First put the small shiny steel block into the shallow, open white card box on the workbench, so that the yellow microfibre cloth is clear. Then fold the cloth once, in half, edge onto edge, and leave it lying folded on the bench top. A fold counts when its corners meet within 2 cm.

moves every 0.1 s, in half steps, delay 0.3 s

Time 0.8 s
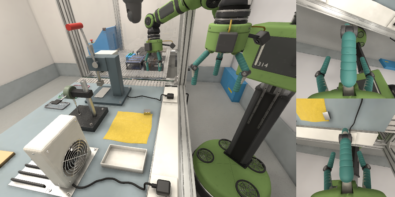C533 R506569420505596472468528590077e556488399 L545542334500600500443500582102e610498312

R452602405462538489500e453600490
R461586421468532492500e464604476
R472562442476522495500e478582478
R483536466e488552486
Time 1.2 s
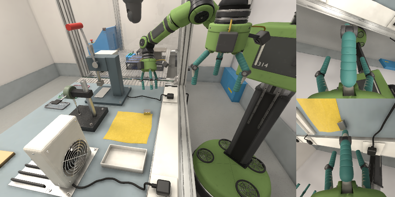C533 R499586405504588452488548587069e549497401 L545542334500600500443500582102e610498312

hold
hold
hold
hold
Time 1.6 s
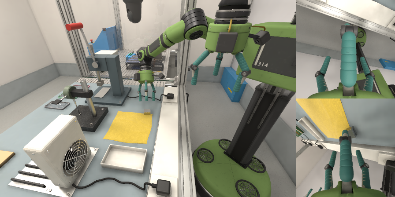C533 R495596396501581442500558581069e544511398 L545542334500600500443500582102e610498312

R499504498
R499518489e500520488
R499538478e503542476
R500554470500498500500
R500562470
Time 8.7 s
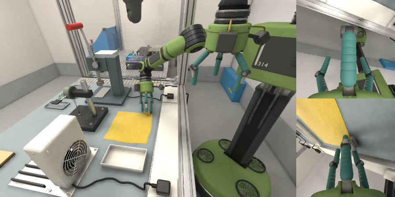C533 R494605390500581441500559581042e545520392 L545542334500600500443500582102e610498312

R467494363498528501500
R467502358498530501500e540510453
R467504358498532501500e537512459
R467502358498532501500
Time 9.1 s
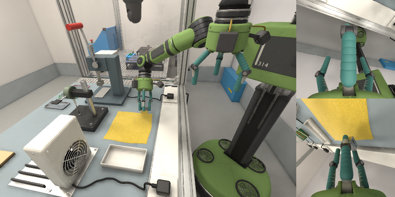C533 R491597375494581442509558581042e552518384 L545542334500600500443500582102e610498312

R467502358498532501500
R467504358499532503500
R468506360501530502500
R468504364501530502500
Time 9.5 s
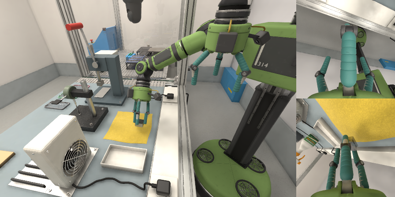C533 R486598353485581444522559578042e557521378 L545542334500600500443500582102e610498312

R472502380498526501500
R478502402498522501500
R484502438
R490500466498508501500
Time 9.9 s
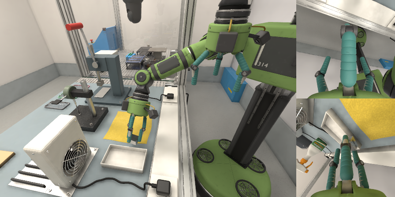C533 R481599334477582447533558575042e559527376 L545542334500600500443500582102e610498312

hold
hold
hold
hold
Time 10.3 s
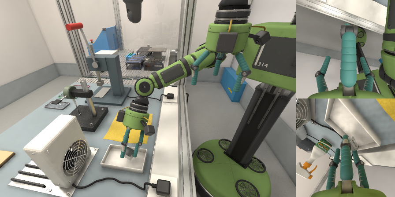C533 R479599321472581449540558571042e557534377 L545542334500600500443500582102e610498312

hold
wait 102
R500522500
R500542500
R500554500
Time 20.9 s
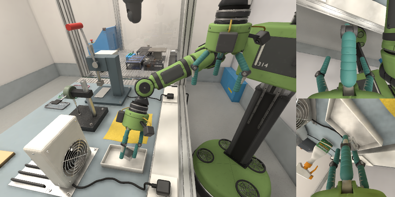C533 R478599321471581449540559570042e557535377 L545542334500600500443500582102e610498312

R500550500500500500513
R500532500
R500518500
hold
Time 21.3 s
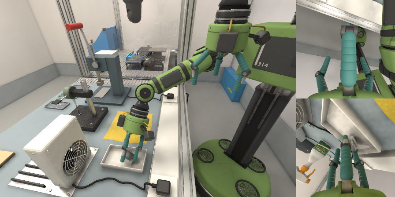C533 R478605321471581449540559570042e556538379 L545542334500600500443500582102e610498312

hold
hold
hold
hold
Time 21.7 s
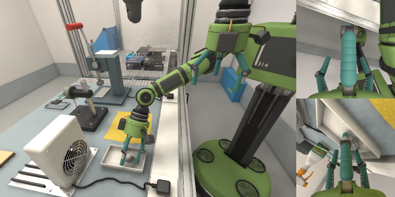C533 R478608321471581449540559570055e555542380 L545542334500600500443500582102e610498312

R501468502
R502438503501498502497
R508426510508484507500e519432473
R515440519516466512497
R519468526526448518500
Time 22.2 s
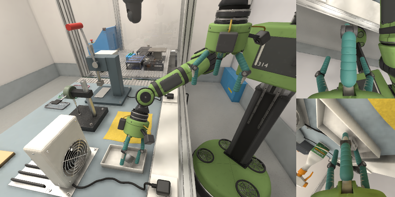C533 R478607321471581449540558570055e555541380 L545542334500600500443500582102e610498312

R519488530530438520496
R519504530533432523500
R520508532535430522497
R521512534536428524500
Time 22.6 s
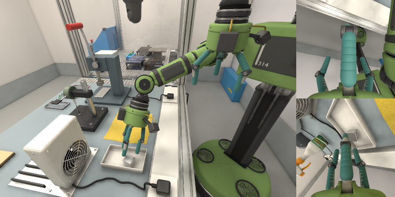C533 R480598324474583451523555581047e557532377 L545542334500600500443500582102e610498312

R522514536536428524497
R522514536536428524500
R520514537534428524497e516490487 Le501500502
R520514537536428524500
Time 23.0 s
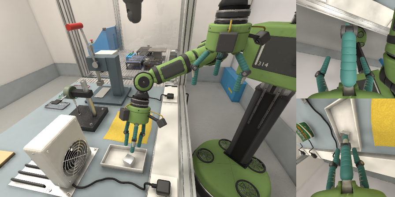C533 R483599329481589459485539591041e558531376 L545542334500600500443500582102e610498312

R522512536534428524496
R522512536536430524500e526482481
R520514537536430524497e520468487
R519512535536430524500e516456491
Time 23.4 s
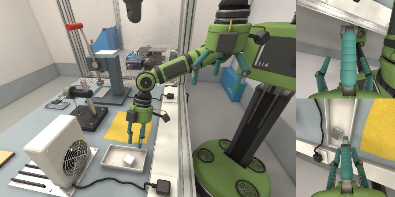C533 R487601335483594470442515580033e561530374 L545542334500600500443500582102e610498312

R519514535533432523500e511450496
R515508524525448516500e510464497
Re507476501
R505502504
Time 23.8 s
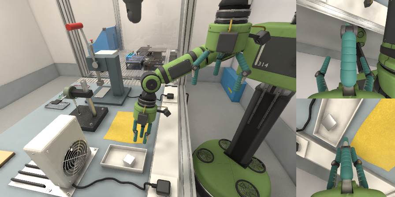C533 R490603341479596480416493554030e564524372 L545542334500600500443500582102e610498312

hold
hold
hold
R495514507500498500500
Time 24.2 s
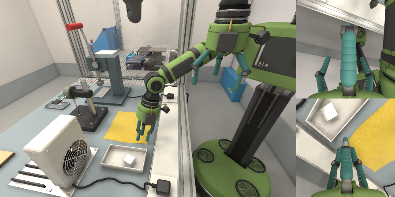C533 R491604342478596484410486542030e565522372 L545542334500600500443500582102e610498312

R489530513
R487540514500496500500
R490540510
R494534506
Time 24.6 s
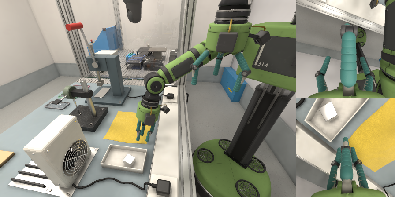C533 R491605343478596484410486541030e564522372 L545542334500600500443500582102e610498312

R498526501
hold
hold
hold
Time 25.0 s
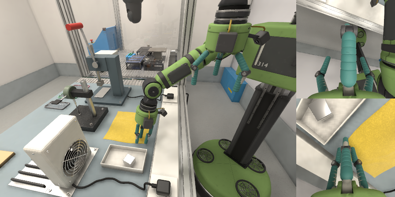C533 R489611344478596483409487540030e562526373 L545542334500600500443500582102e610498312

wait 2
R503510501500500500490
hold
R504510503500500500490
R506510503500500500490
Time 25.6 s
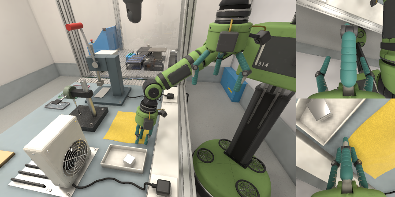C533 R489611344478596483409486540029e562527373 L545542334500600500443500582102e610498312

R507510505500500500493
R507510505500500500495
R506510503
hold
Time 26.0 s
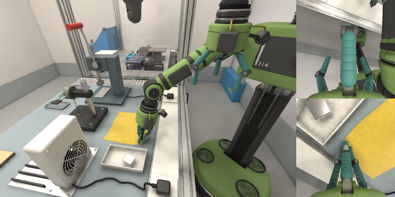C533 R489612345478596483409486540010e562527373 L545542334500600500443500582102e610498312

R504510503501500497500
hold
R503510501501500497490
hold
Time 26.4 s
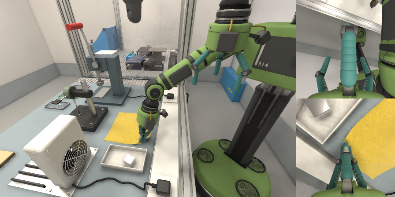C533 R490612345477596483410485540004e563526372 L545542334500600500443500582102e610498312

hold
hold
hold
hold
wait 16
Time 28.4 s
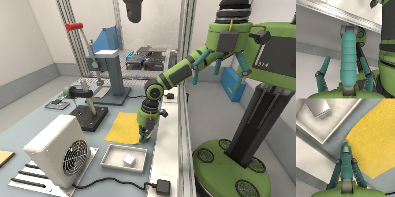C533 R490612345477596483409486540004e563526372 L545542334500600500443500582102e610498312

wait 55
R499494510499506498500
R491476521495514496500
R480454543491528496500e491456512
R470434562485540494500
R465428586480552493500
R466432604477562492500
R470448619475570491500
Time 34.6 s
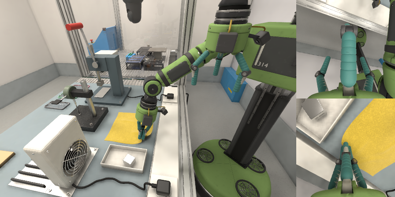C533 R488609349477596482413488548004e563524373 L545542334500600500443500582102e610498312

R480464628475574491500e479436544
R494486629474576490500e478448542
R513504623474574490500e487462530
R562522603474572490500e513464507
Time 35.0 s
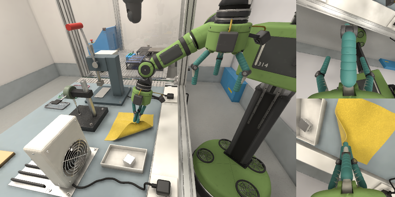C533 R483598364475594478433499574004e560513377 L545542334500600500443500582102e610498312

R609534581475570491500e535458490
R612544552480560493500e532470484
R580548533485548494500e515492490
R539540517493530495500
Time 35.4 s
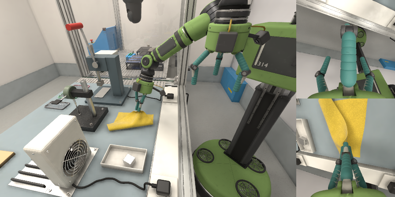C533 R489600384470592475472517594004e559504382 L545542334500600500443500582102e610498312

hold
hold
hold
hold
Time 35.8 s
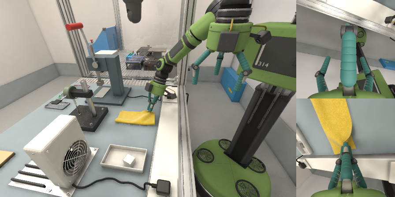C533 R499606388467591475492523597004e561503381 L545542334500600500443500582102e610498312

hold
hold
hold
hold
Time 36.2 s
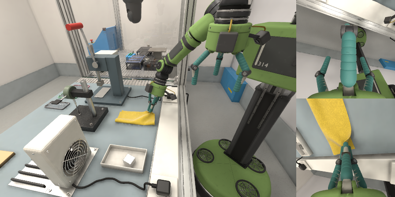C533 R499606388467591476493523597004e561503381 L545542334500600500443500582102e610498312

hold
hold
hold
hold
hold
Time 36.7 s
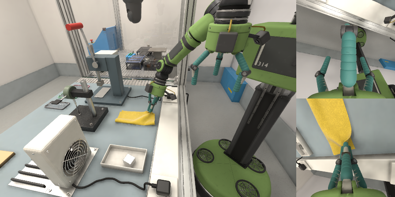C533 R499606388468591476493523597004e561503381 L545542334500600500443500582102e610498312

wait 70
R502512495
R504524491
R504524491
R502516495498500501500
R501506497
hold
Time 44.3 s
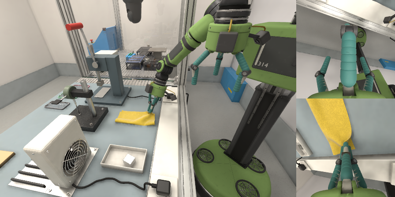C533 R499607388468591476493523597004e561504380 L545542334500600500443500582102e610498312

hold
hold
hold
hold
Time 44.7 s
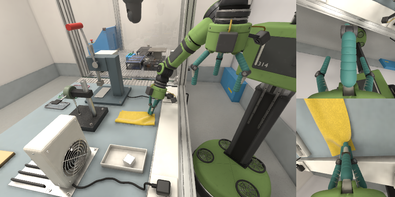C533 R500609387467591475493524597004e561506380 L545542334500600500443500582102e610498312

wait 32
R498496501500500500510
R497492504500500500514
R496484505
R496478505
R497466504
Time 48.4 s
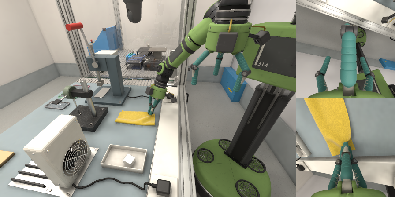C533 R500609387467591475493524597009e561506380 L545542334500600500443500582102e610498312

R499456503
R501450502
R501454502e517466506
R500468500
